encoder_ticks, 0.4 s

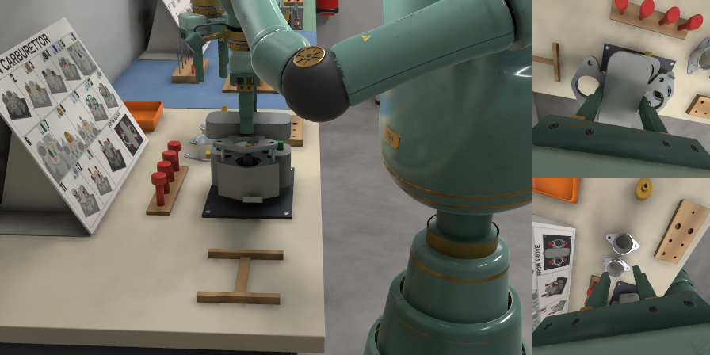R joints 117 69 -122 118 -115 90 -84, 398 -339 161, 0 0 -100, -97 -25 0, 40. L joints 72 0 -74 95 118 -136 123, 378 -67 153, 0 0 -100, -28 -96 0, 60. Torso joints 375. Base. Camera 590 1008 529, -20 -89 -40, -98 22 -1
3376,2828,656,3391,734,3074,1091,40,2867,2046,1208,3131,3391,503,3448,60,375,0,0,2048

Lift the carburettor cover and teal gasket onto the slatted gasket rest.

3375,2828,656,3391,734,3073,1092,40,2862,2155,1229,3204,3417,493,3417,54,375,0,0,2048
